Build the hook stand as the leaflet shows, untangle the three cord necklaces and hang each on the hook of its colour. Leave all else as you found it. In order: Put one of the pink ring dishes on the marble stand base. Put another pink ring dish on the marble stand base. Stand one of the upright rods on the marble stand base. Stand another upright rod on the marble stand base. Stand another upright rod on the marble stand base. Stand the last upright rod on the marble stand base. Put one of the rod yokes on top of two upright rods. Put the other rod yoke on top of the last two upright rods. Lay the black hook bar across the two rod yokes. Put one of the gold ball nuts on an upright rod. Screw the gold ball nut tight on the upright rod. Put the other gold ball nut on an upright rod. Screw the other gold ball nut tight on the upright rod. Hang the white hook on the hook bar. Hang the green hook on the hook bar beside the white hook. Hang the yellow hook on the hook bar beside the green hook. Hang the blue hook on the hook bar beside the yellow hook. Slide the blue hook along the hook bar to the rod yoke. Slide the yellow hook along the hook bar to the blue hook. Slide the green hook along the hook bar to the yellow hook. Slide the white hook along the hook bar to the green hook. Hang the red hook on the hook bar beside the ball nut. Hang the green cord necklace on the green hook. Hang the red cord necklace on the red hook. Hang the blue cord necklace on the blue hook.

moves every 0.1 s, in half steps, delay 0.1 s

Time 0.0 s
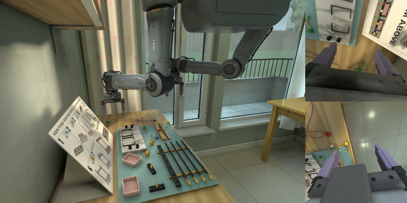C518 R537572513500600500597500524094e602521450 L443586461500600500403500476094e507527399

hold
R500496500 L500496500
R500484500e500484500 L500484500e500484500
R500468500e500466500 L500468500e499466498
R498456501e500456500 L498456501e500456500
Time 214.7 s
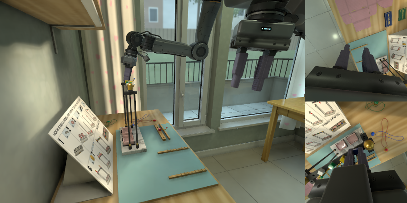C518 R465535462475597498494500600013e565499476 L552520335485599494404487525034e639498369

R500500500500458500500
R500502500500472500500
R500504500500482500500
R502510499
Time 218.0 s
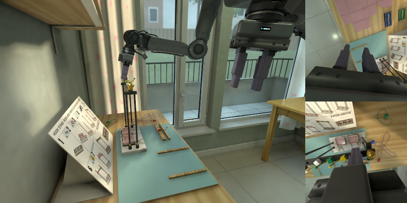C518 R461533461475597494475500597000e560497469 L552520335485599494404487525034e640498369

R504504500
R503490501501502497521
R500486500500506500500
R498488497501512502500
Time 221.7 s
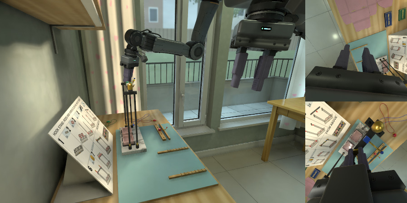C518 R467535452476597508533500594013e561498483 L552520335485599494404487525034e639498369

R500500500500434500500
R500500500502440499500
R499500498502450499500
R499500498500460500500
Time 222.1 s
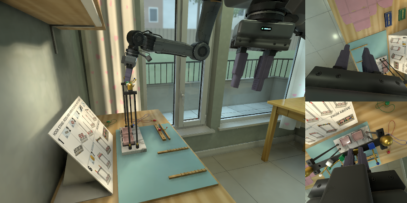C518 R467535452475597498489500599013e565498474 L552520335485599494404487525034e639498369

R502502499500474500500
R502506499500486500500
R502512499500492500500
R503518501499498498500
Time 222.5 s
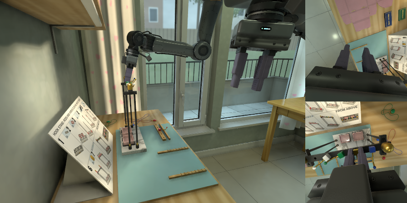C518 R466535452475597494474499597013e566498471 L552520335485599494404487525034e639498369

R504520500
hold
hold
R502510499
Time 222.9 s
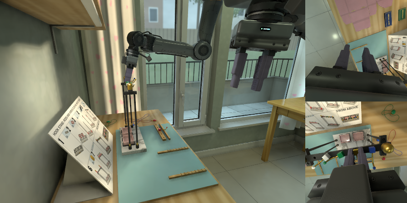C518 R467535452475597493474500597013e566498471 L552520335485599494404487525034e640498369

R501504497501502497510
R501502497501502497506
hold
hold
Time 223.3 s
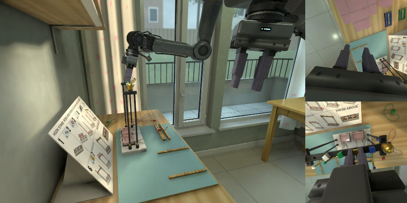C518 R467535452476597494474500597013e565498470 L552520335485599494404487525034e639498369

hold
hold
hold
hold
R500482500e493498488
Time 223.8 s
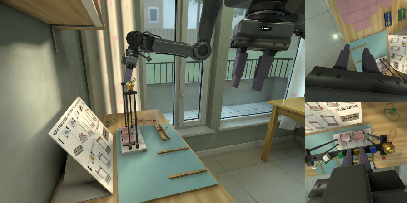C518 R467536452476597494475500597019e565498470 L552520335485599494404487525034e639498369

R500466500501502502500e492498479
R498472497501510502503e495498491
R501490497500518500500
R501498495501528502500
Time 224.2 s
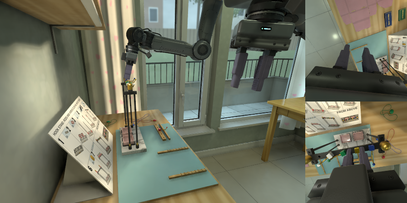C518 R467531451475597496482500598019e564498469 L552520335485599494404487525034e639498369

R501500490501538502500
R502500487499546503500
R501500486500552504500
R504500486502556503500
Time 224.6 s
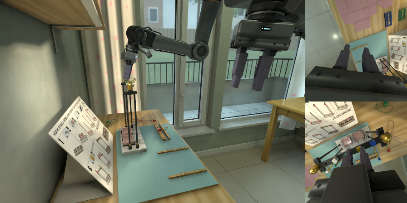C518 R467530449473596506516499599022e562498479 L553520335485599494404487525034e639498369

R504500486501556502500
R503500485499556503500
R504500486500556504500
R504498486502556503500
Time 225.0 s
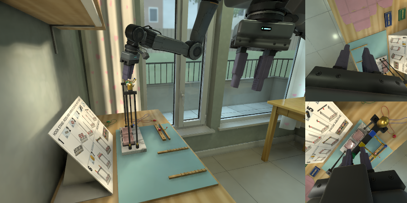C518 R468531446475596516551499586022e555496485 L552520335485599494404487525034e639498369

R505498485502556503500
R504498486499548503500
R503500489499538503500
R504504491501528502500
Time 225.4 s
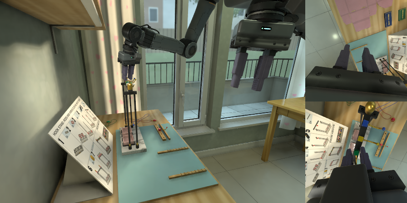C518 R469530443482595526582500557022e548493485 L552520335485599494404487525034e639498369

R501510495500518500500
R502522499500508500500
R500528500500502500478
R500520500
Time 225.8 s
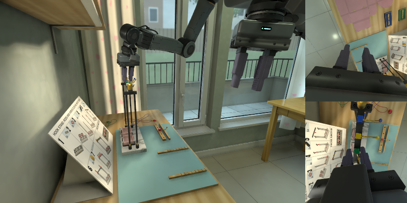C518 R469534442484595528587500550022e547493484 L552520335485599494404487525034e639498369

hold
hold
hold
hold
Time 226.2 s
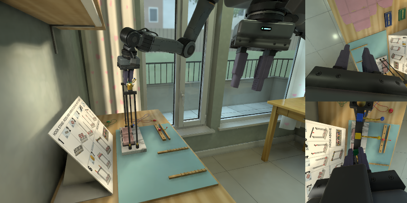C518 R469535442484595528587500550013e547493484 L552520335485599494404487525034e639498369

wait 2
R500500500497490499500
R500500500496478498500
R502500499495464496500
R500500500495452496500
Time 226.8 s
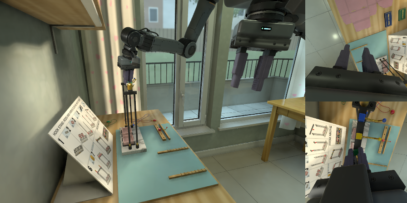C518 R469535442482595524580500560013e550494484 L552520335485599494404487525034e639498369

R500500500495440496500
R502500499495432496500
R502500499498430497500
R500500500499430498500
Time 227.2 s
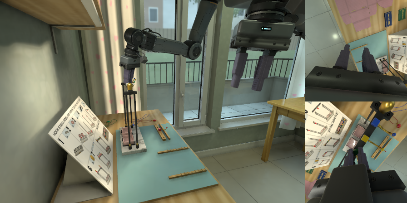C518 R469535442477597511544500590013e559497481 L552520335485599494404487525034e639498369

R500500500500430500500
R502500499500434500500
R500500500502444499500
R500500500502456499500
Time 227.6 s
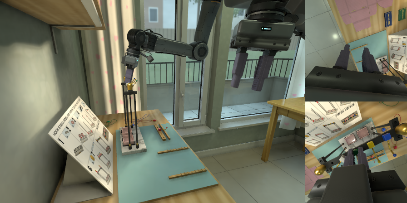C518 R469535442475597498490500600013e564498474 L552520335485599494404487525034e639498369

R502502499500470500500
R502506499500484500500
R502512499500492500500
R504518500
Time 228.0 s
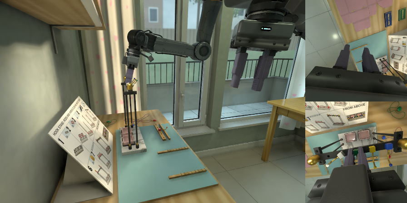C518 R469535442475597494474500597013e565498471 L552520335485599494404487525034e639498369

R504520500
R504518500
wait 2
R503510498
R502502499501502497510
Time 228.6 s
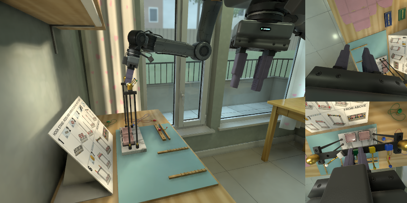C518 R469536442475596493474500597013e566499472 L552520335485599494404487525034e639498369

R502502499501502497506
hold
hold
hold
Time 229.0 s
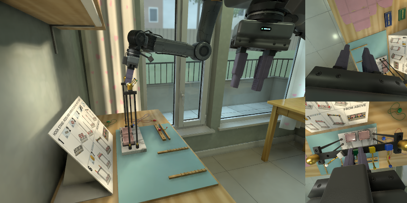C518 R469536442475597494475500597022e565499471 L552520335485599494404487525034e639498369

hold
hold
hold
R500482500
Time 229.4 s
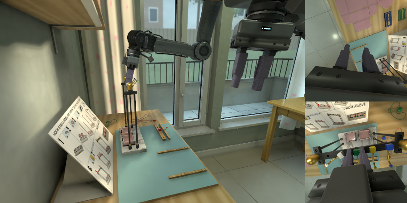C518 R469536442476597494475500597019e565498471 L552520335485599494404487525034e639498369

R499466498500504500500
R500472496500510500503e493498488
R501488495501518502500e492500507
R502498492501530502500e491500528
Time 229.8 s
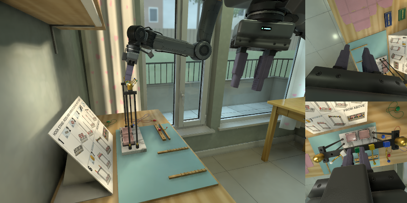C518 R469531441475597496483500598022e564498470 L552520335485599494404487525034e639498369

R500500488501540502500
R501500486499550503500
R503498485500556504500
R504500484500558504500
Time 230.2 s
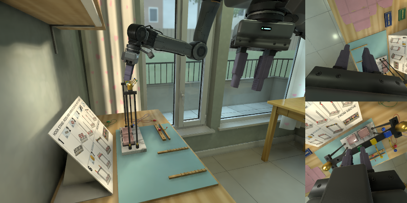C518 R470530438473596508524499597022e560497479 L553520335485599494404487525034e639498369

R503500482500558504500
R505500481501558502500
R504498484501556502500
R505498485500550504500
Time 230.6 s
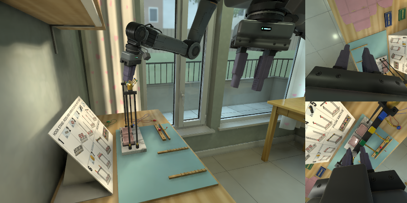C518 R471530435476595519559499581022e552495482 L552520335485599494404487525034e639498369

R505500488500542504500
R504504491501530502500
R500508493500518500500
R501520497498510501500
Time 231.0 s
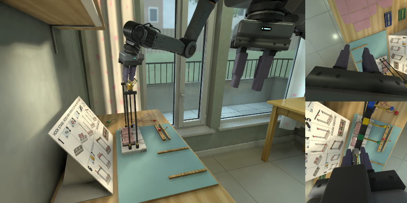C518 R471532433480595525577500563022e547493481 L552520335485599494404487525034e639498369

R502530499498504501478
R502522499
hold
hold
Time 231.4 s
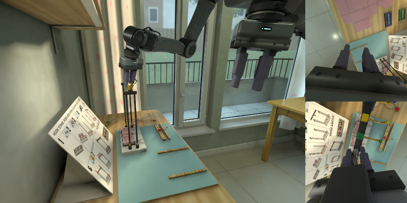C518 R472535432480595524578501563013e548493481 L552520335485599494404487525034e639498369

hold
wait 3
R498500501499490498500
R498500501498480497500
R501500502497468495500
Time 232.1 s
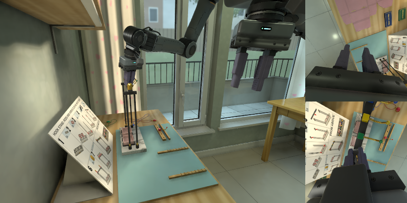C518 R471535432479595522575500567013e549494481 L552520335485599494404487525034e639498369

R501500502497458495500
R500500500497448495500
R500500500497438495500
R500498500498434497500
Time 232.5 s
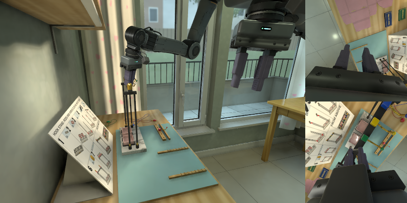C518 R472535433477597511541500591013e556496479 L552520335485599494404487525034e639498369

R500500500500434500500
R500500500500438500500
R500500500500444500500
R500500500500454500500
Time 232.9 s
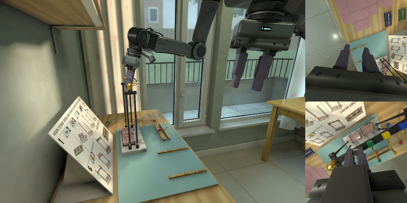C518 R472535433475597499495500600013e562498475 L552520335485599494404487525034e639498369

R500500500500464500500
R499502498500476500500
R500506500500486500500
R500510500
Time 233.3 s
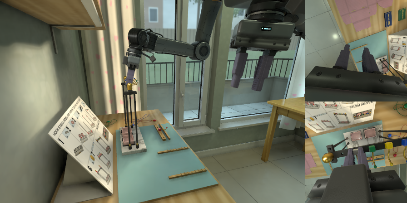C518 R472535433476597494476500597013e564498471 L552520335485599494404487525034e639498369

R503516501
R503518501
hold
hold
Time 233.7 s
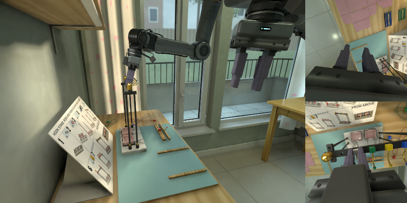C518 R471536433475597493474500597013e564498472 L552520335485599494404487525034e640498369

R502510499
R502502499502500499510
R500500500502500499506
hold
hold
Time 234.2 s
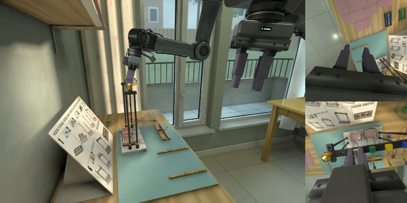C518 R472535433476597494474500597014e564498471 L552520335485599494404487525034e639498369

hold
hold
R500498500
R500490500
R500480500
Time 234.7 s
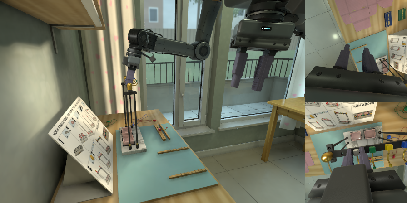C518 R472535433476597494474500597019e564498471 L552520335485599494404487525034e639498369

R499478498e497498479
R499482498500500500481
R495492499
R489500497
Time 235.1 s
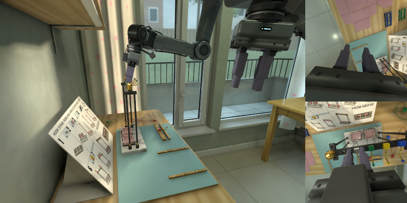C518 R471531433475597494474500597019e563498468 L552520335485599494404487525034e639498369

R485502495
R487502494
R494502497
R497502499
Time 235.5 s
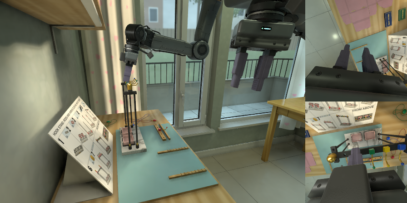C518 R469531432476597494474500597000e560497468 L552520335485599494404487525034e639498369

R500508500
R501516502
R504520502
R505524501
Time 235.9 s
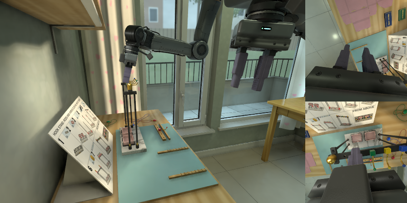C518 R468532431475597494474500597000e560497469 L552520335485599494404487525034e639498369

R506524503
hold
hold
R504506502
